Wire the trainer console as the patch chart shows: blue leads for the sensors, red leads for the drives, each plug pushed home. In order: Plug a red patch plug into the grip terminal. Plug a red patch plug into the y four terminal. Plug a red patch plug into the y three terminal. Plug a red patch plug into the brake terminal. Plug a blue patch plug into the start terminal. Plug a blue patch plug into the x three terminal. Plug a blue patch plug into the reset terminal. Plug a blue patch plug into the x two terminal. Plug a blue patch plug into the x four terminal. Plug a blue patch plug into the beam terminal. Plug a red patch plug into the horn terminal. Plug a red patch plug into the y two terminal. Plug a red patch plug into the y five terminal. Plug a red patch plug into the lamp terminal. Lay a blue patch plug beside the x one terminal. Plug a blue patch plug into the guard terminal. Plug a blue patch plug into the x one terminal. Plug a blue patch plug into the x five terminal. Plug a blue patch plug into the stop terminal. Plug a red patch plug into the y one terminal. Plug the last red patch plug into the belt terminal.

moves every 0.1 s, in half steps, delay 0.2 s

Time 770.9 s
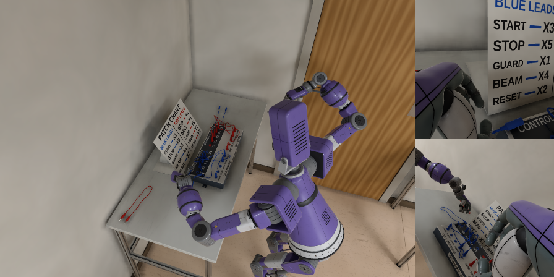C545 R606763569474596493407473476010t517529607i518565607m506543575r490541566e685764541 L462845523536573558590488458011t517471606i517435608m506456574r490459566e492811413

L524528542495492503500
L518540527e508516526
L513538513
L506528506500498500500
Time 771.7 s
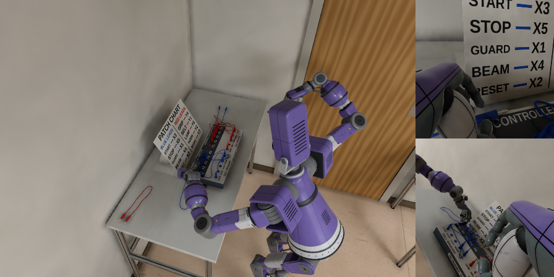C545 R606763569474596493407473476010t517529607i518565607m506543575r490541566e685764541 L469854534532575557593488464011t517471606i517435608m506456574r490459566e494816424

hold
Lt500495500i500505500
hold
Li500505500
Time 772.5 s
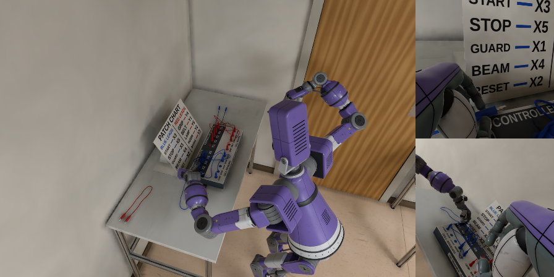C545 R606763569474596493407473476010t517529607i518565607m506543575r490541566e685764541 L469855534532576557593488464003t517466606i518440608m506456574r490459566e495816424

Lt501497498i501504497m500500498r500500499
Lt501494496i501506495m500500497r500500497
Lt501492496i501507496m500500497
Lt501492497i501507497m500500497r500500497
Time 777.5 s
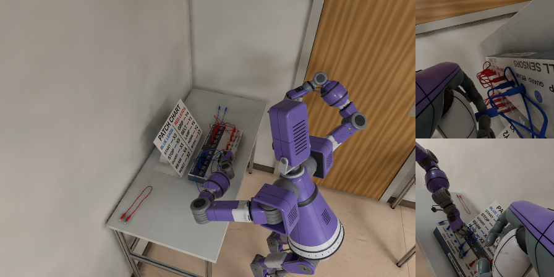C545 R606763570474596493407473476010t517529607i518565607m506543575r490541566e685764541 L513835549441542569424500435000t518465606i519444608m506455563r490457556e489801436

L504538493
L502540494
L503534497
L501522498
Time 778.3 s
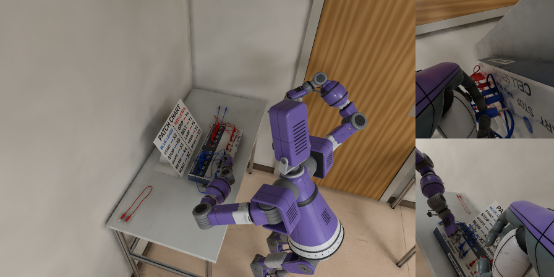C545 R606763570474596493407473476010t517529607i518565607m506543575r490541566e685764541 L514845548441542569424500435000t518465606i520444608m506455563r490457556e492809434

L499502502
L496506505
L499508504
L499510502
L500510500
hold
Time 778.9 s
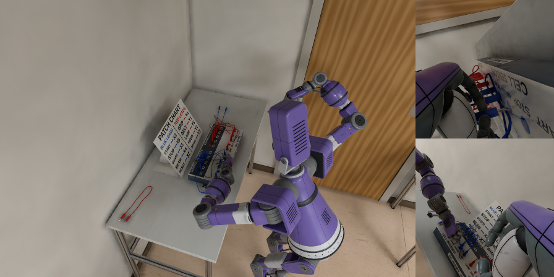C545 R606763570474596493407473476010t517529607i518565607m506543575r490541566e685764541 L514846549441542569424500435000t518465606i520444608m506455563r490457556e492809434

L499506497
hold
L499504497
hold
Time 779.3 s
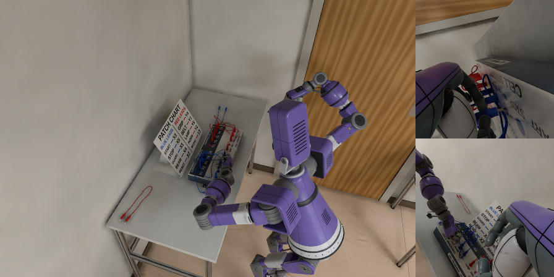C545 R606763570474596493407473476010t517529607i518565607m506543575r490541566e685764541 L514847548441542569424501435000t518465606i520444608m506455563r490457556e493810434

L498504499
hold
hold
hold
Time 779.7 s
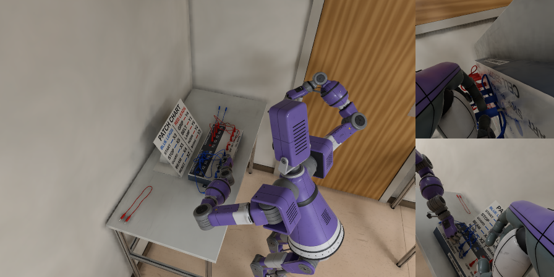C545 R606763570474596493407473476010t517529607i518565607m506543575r490541566e685764541 L514847548441542569424501435000t518465606i520444608m506455563r490457556e493811434

hold
L501508498t502488494i502513492r500500501
L501516498t502484492i502516490
L501522498
L500524500t503483491i504516489
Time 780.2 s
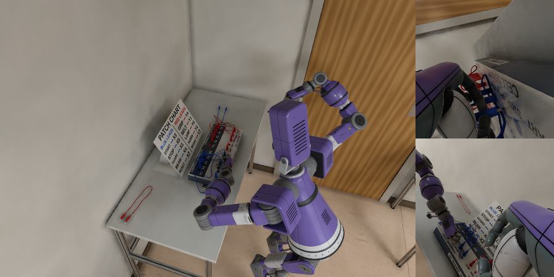C545 R606763569474596493407473476010t517529607i518565607m506543575r490541566e685764541 L514848548441542569424501435000t518465606i519444608m506455563r490457556e493811434

L500528500t502484491i503517489r500500499
L500528500
L500522500
hold
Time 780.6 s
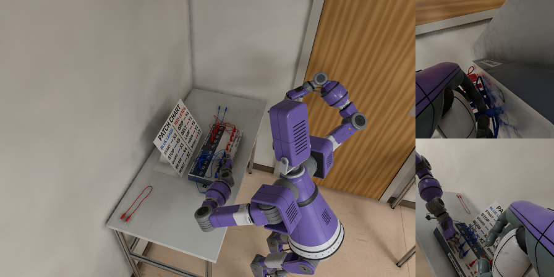C545 R606763569474596493407473476010t517529607i518565607m506543575r490541566e685764541 L514851548441541569424501435000t516464606i519444608m506455563r490457556e494814433

hold
hold
L500508500t505486492i503515490m500500501r500500501
L501498498500500500500t504494498i501506495m500501505r500501505
L504492493t504503501i500495498m500501509r500502508
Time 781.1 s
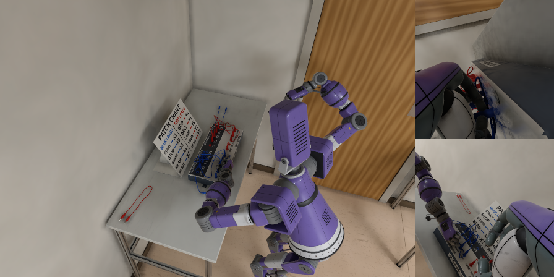C545 R606763569474596493407473476010t517529607i518565607m506543575r490541566e685764541 L514851548441541569424501435000t514464605i519444608m506455563r490457555e495814433

L509482486t503506501i499491500m500499508r500500507e492488493
L514464484t502508501i499491500m500500507r500501505
L513446487t500507501i499495501r500501503
L508434494t500502500m500501501
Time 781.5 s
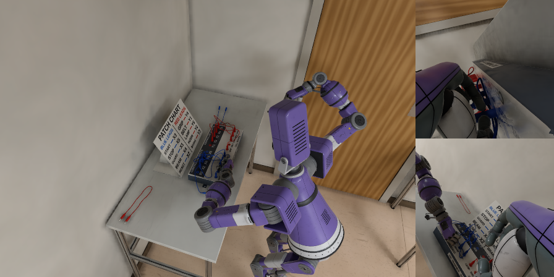C545 R606763570474596493407473476010t517529607i518565607m506543575r490541566e685764541 L515850547441541569424501435004t517466606i518439607m506456571r490459563e494813432

L503426497m500500501
L496412488498500499500
L491408471495500496500
L481424439493500496500e474418447
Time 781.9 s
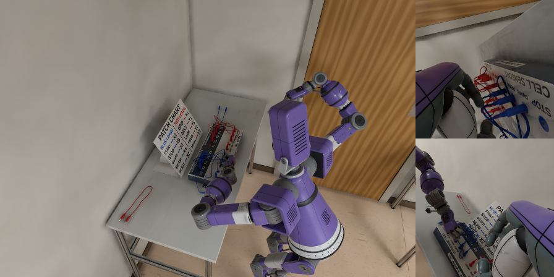C545 R606763570474596493407473476010t517529607i518565607m506543575r490541566e685764541 L516837545441541569424501435011t518472606i517434608m506457574r490460566e490805432

L475460411491500495500e483436414
L470508408492500493500m500500499e495472401
L473546423494500494500e505504415
L485570457495500496500
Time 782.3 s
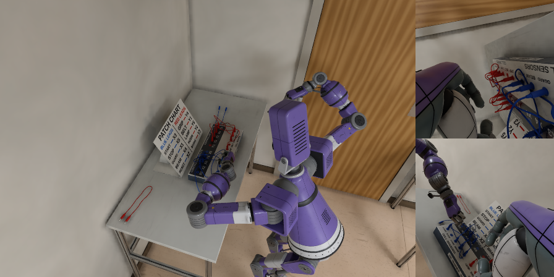C545 R606764570474596493407473476010t517529607i518565607m506543575r490541566e685764541 L513823534442545568424500435011t518471606i517434608m506456575r490460566e485790422

L495570484
L499554497
L500538500
L500518500
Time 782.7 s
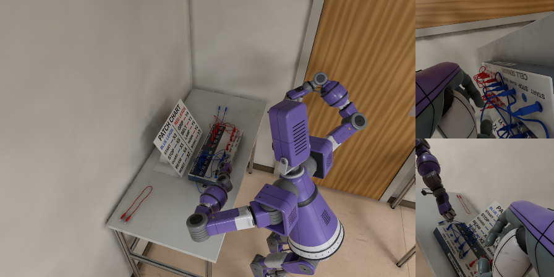C545 R606763569474596493407473476010t517529607i518565607m506543575r490541566e685764541 L510834523443549566424500435011t518471606i517434608m506456574r490460566e487794411

hold
hold
L499512502
L498526506
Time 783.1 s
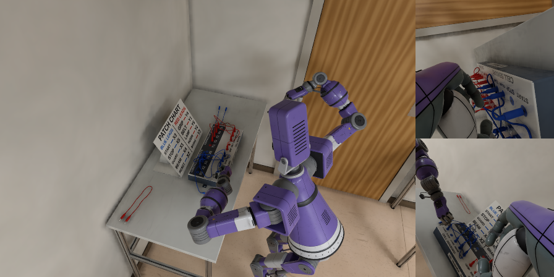C545 R606763569474596493407473476010t517529607i518565607m506543575r490541566e685764541 L510839523443549566424500435011t518471606i517434608m506456574r490460566e488798411

L496536507
L492538510
L489532513
L489526515
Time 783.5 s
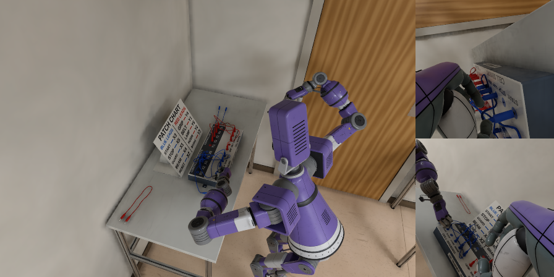C545 R606763570474596493407473476010t517529607i518565607m506543575r490541566e685764541 L509844524443549566424500435011t518471606i517434608m506456574r490460566e488801411

L490514511
L493508508
hold
hold
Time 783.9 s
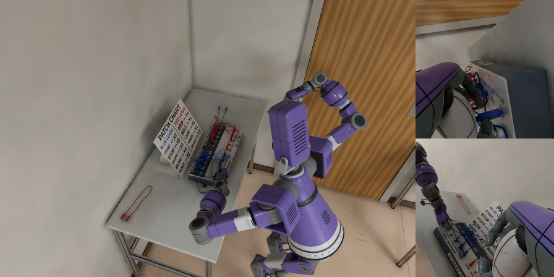C545 R606763570474596493407473476010t517529607i518565607m506543575r490541566e685764541 L507849527443549566424500435011t518471606i517434608m506456574r490460566e489804413

hold
Lt500495500i501505500
hold
Li501505500
Li500505500
L500502500t500504500i500505500
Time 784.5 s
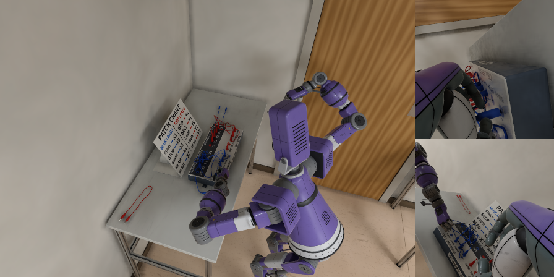C545 R606763569474596493407473476010t517529607i518565607m506543575r490541566e685764541 L507849527443549566424500435006t518468606i518438608m506456574r490460566e489804414

Lt500504500i500505500
Li501505500
Lt500498500i500502499
Lt500492497i501505496m500500498r500500499
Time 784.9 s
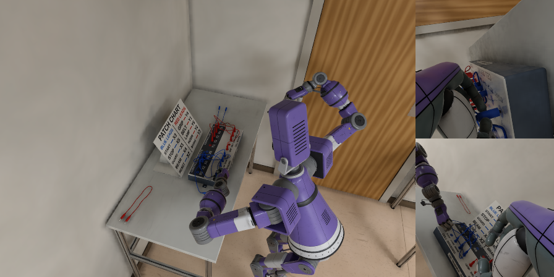C545 R606763569474596493407473476010t517529607i518565607m506543575r490541566e685764541 L507849527443549566424500435005t518470606i518443608m506456574r490460566e489804413

Lt501487494i502510492m500500497r500500497
Lt501487493i502512492m500500497
Lt501488494i502512492m500500497r500500497
Lt501487493i501514490m500500497r500500497
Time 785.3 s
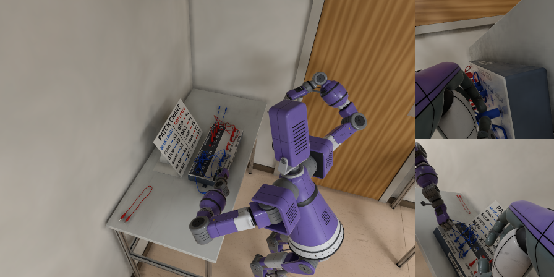C545 R606763570474596493407473476010t517529607i518565607m506543575r490541566e685764541 L507849527443549566424500435001t518467606i519445607m506456572r490460564e489804414

Lt501487492i501515489m500500497
Lt502487492m500500497r500500497
Li503515490m500500497
Lm500500497r500499497
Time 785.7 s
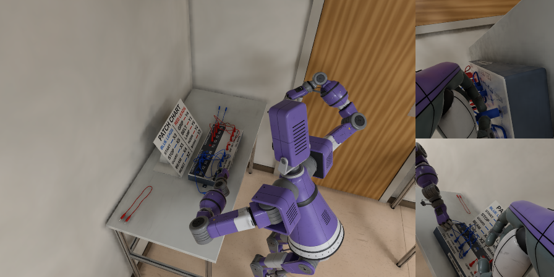C545 R606763569474596493407473476010t517529607i518565607m506543575r490541566e685764541 L507849527443549566424500435000t517466606i519444608m507456568r490460561e489804413

hold
Lm500499498r500499498
hold
Lm500499498r500499499
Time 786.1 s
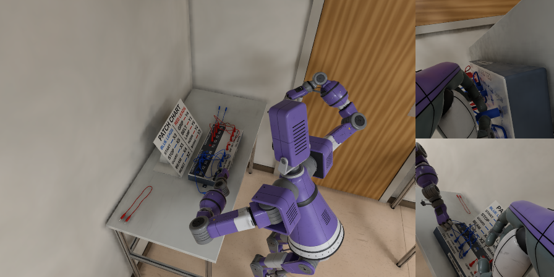C545 R606763570474596493407473476010t517529607i518565607m506543575r490541566e685764541 L507849527443549566424500435001t518466606i519444608m507456564r490458557e489804414

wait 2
L500504500
L502508501
L500512500498500499500
L500516500
L500516500
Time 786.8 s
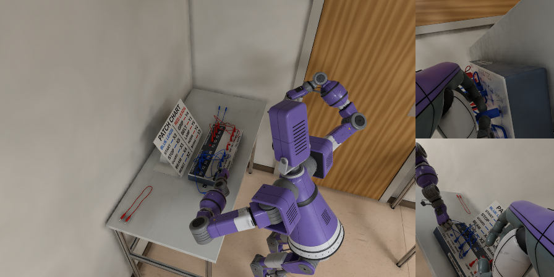C545 R606763569474596493407473476010t517529607i518565607m506543575r490541566e685764541 L507849527443549566424500435001t517466606i519444608m507455562r490458556e489805414

L500516500
hold
hold
L500516500
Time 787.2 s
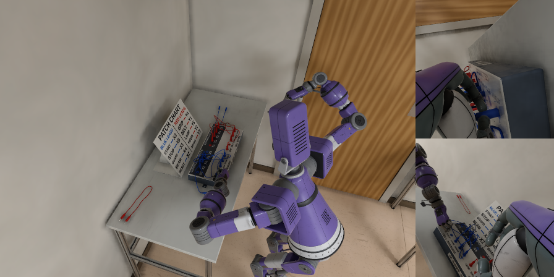C545 R606763569474596493407473476010t517529607i518565607m506543575r490541566e685764541 L507850528443549566424500435001t517465606i519444608m507455562r490458556e490805414

L501518498
L501518498
hold
Lt505488493i503516488r500499500
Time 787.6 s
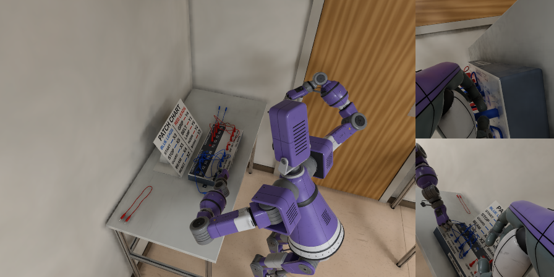C545 R606763569474596493407473476010t517529607i518565607m506543575r490541566e685764541 L507850527443549566424500435001t516465605i519444608m507455562r490458556e490805414

hold
Lt504491496i502512492
L501506498t501497499i501505498
L501498496500500500500t500501500i499500500r500501500
L507488492i499499500
L510478489t500503501i500498500
L513462487t500503501i500497500
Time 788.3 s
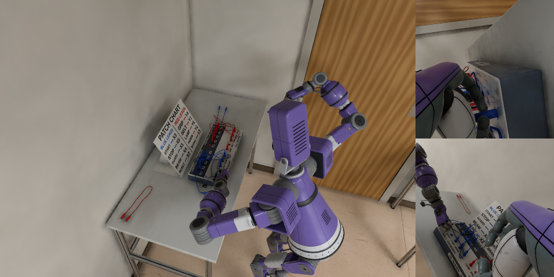C545 R606764570474596493407473476010t517529607i518565607m506543575r490541566e685764541 L507850527444550566424500435001t516466606i519444609m507455562r490457556e490805413

L510448489t500506501i499492500m500501503r500501502
L504432493t501504500i499493499m500502507r500501505
L492420497496498499500t501501499m500501509r500501506e482430502
L463418498487486489500r500501506e480404510
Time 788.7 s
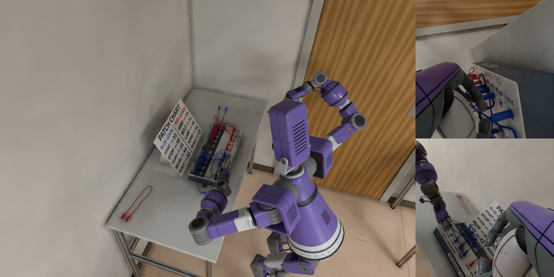C545 R606763569474596493407473476010t517529607i518565607m506543575r490541566e685764541 L509843525443549566424500435007t516470607i519440609m507455563r490458556e489801411

L429424493475472479500t501499500m500500505r500501505
L410434484466462469500m500500503
L410442474463458464500r500500502
L420460467464456458500
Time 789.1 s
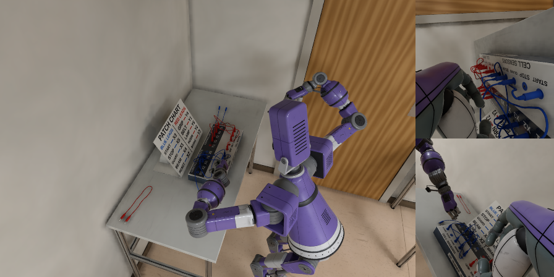C545 R606764570474596493407473476010t517529607i518565607m506543575r490541566e685764541 L502828523441558556430499428010t517471606i518435608m507457572r490460564e485784412

L432478464465458454500
L445490462466460451500
L460496463471462448500
L474496466476464445500
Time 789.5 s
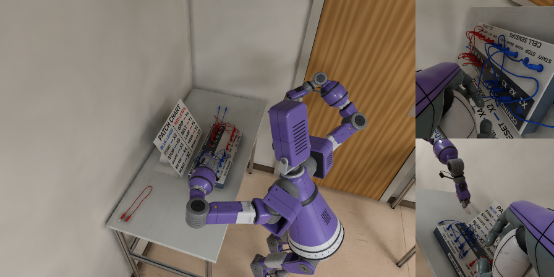C545 R606763569474596493407473476010t517529607i518565607m506543575r490541566e685764541 L485820516450584521454495411010t517471606i518435608m507457574r490460566e485767413

L481498468480464440500
L489506477484468440500
L493522483489470439500
L496558492495472439500e496546507
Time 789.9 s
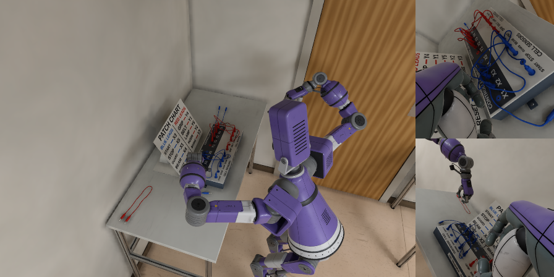C545 R606763569474596493407473476010t517529607i518565607m506543575r490541566e685764541 L480820508483599496475492403010t517471606i518435608m507457574r490460566e485766413

L497594497501474441500e495566509
L495616503505480449500e498580512
L495622503507484460500e504584514
L495606503506488475500e506570515
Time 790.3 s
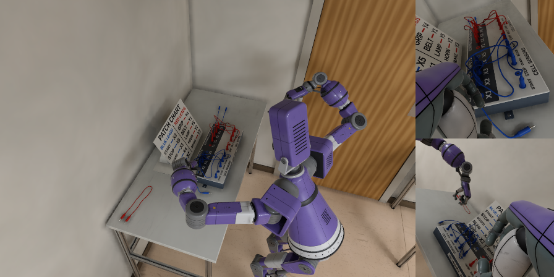C545 R606763569474596493407473476010t517529607i518565607m506543575r490541566e685764541 L481830505527596493492495400010t517471606i518435608m507457574r490460566e484775415

L497584501504494489500
L500562500501498496500
L500536500
L500518500
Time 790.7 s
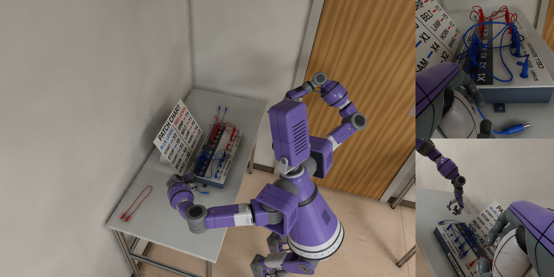C545 R606764569474596493407473476010t517529607i518565607m506543575r490541566e685764541 L481852506547588499500499400010t517471606i518435608m507457574r490460566e485790418

L500506500500500500500
hold
hold
L518502498500498500500
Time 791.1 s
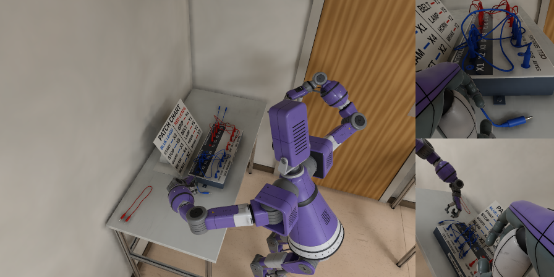C545 R606763569474596493407473476010t517529607i518565607m506543575r490541566e685764541 L481856506547588500500500400010t517471606i518435608m507457574r490460566e486793419

L537504498
L552514496500496500500
L553524499500496500500
L540540499500496500500e503510492
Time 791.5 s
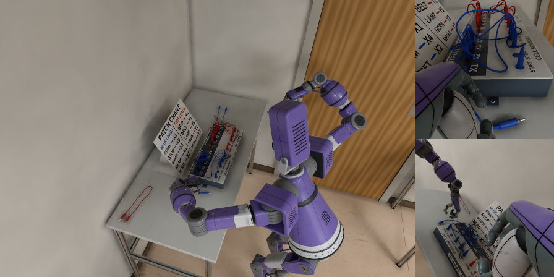C545 R606763569474596493407473476010t517529607i518565607m506543575r490541566e685764541 L485857506547588500501500400010t517471606i518435608m507457574r490460566e486793417

L519546500e503516503
L506540500e504518508
L502530501
L500518500
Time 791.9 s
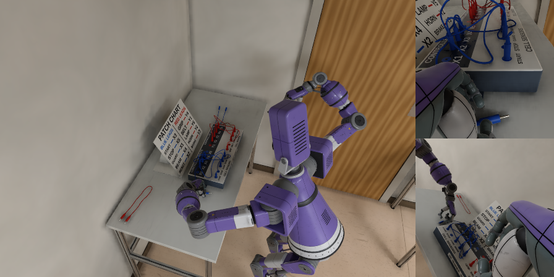C545 R606763570474596493407473476010t517529607i518565607m506543575r490541566e685764541 L492865506547588501503500400010t517471606i518435608m507457574r490460566e486794415

L500514500
hold
hold
hold
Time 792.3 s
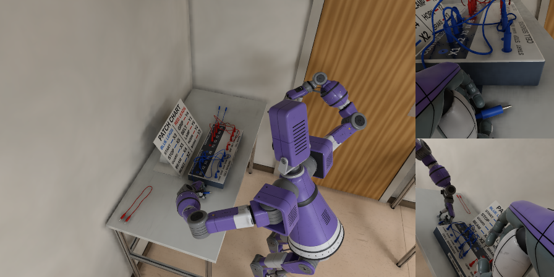C545 R606763569474596493407473476010t517529607i518565607m506543575r490541566e685764541 L492868506547588501503500400010t517471606i518435608m507457574r490460566e487797416

hold
L504500499499488502500
L506500500499480502500t500497500i500503500
L507498498501484503500t500495500i500505500
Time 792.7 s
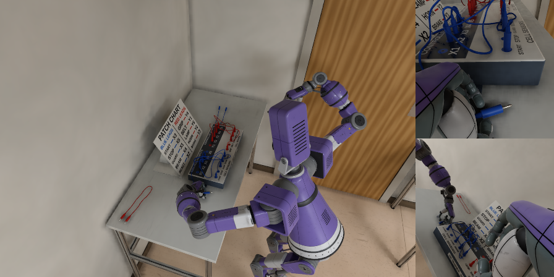C545 R606763570474596493407473476010t517529607i518565607m506543575r490541566e685764541 L492868506547588501504500400010t517471606i518435608m507457574r490460566e487797416

hold
Li500505500
Li500505500
Lt500499500i501505500
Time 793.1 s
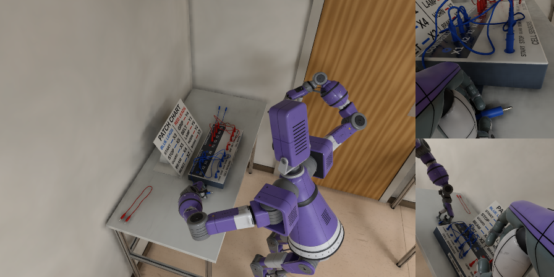C545 R606763569474596493407473476010t517529607i518565607m506543575r490541566e685764541 L493868506545589506513500401004t517466606i518439608m507457574r490460566e487795413

Lt500498500i501505500
Lt500501500i500501500
Lt501497498i501504497m500500499r500500499
Lt501493496i501508495m500500497r500500497
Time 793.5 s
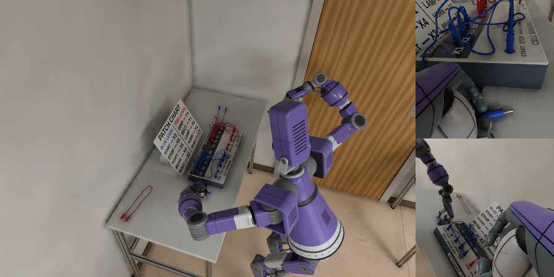C545 R606763569474596493407473476010t517529607i518565607m506543575r490541566e685764541 L493868506545589506513500401001t517466607i519444609m507457574r490460566e487795413

Lt501490496i502509495
Lm500500497r500500497
Lm500500497r500500497
Li501510495m500500497
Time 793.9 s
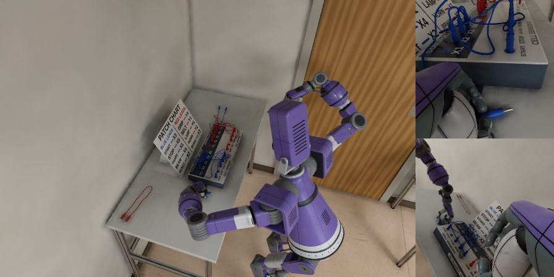C545 R606763569474596493407473476010t517529607i518565607m506543575r490541566e685764541 L493868506545589506513500401000t518466607i519444608m507457571r490460563e487795413

Lt500491495m500500497r500500497
hold
Lt501490495i500510494m500500497r500499497
hold
